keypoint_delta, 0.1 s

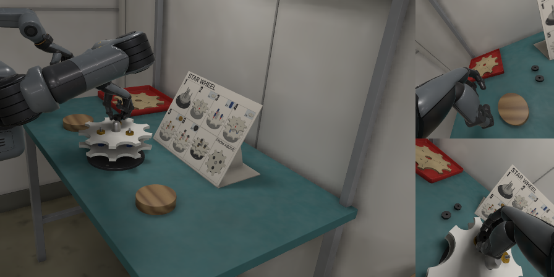R -273 541 1336, -1 100 -1, 83 1 55, 24, tips 17 27 123, 25 67 124, 6 68 124, -14 43 56. L -515 471 1536, 12 99 -7, -53 1 -85, 21, tips 17 -21 107, 26 -72 109, 6 -44 75, -13 -41 66. Base. Camera 1539, 4 41 91, 100 -9 0

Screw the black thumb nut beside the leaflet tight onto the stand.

R501501502510501521494500478t503525492i499487497m500488496r500500500 L500500501498501495503501503t500501500i500499500m500500500r500500499 B500500500
